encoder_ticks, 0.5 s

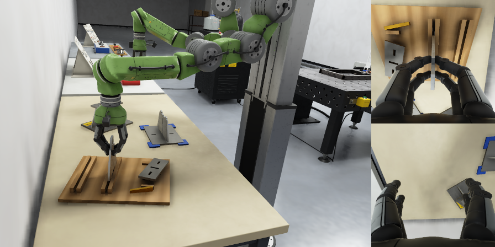R joints 28 -19 88 45 116 152 -2, 445 -390 236, 0 0 -100, 0 100 0, 126, tips 18 -74 147, 18 74 147, -18 74 147, -18 -74 147. L joints 9 31 37 20 146 107 -58, 639 288 113, 0 0 -100, 97 -26 0, 0, tips 19 7 146, 18 -8 146, -18 -8 146, -18 7 146. Torso joints 814. Base. Camera 692 1121 539, -31 -88 -37, -95 30 8
2368,1837,3049,2560,3371,3781,2027,126,18,-74,147,18,74,147,-18,74,147,-18,-74,147,2153,2404,2473,2278,3706,3271,1384,0,19,7,146,18,-8,146,-18,-8,146,-18,7,146,814,0,0,2048

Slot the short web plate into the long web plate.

2368,1837,3049,2561,3371,3781,2027,126,18,-74,147,18,74,147,-18,74,147,-18,-74,147,2154,2387,2548,2275,3668,3347,1344,0,19,-15,132,18,25,124,-18,24,124,-18,-26,123,814,0,0,2048
